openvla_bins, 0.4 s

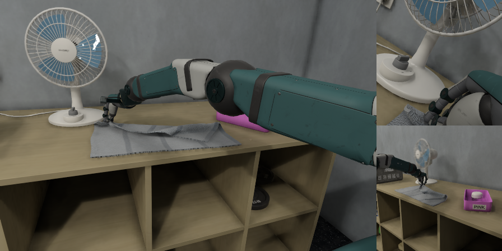R -288 -20 864, -42 77 48, -38 -63 68, 0, tips 17 49 121, 26 50 124, 2 55 125. Camera 993, 4 -94 -34

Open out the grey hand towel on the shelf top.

128 128 128 128 128 128 81 126 100 135 129 149 132 128 144 130
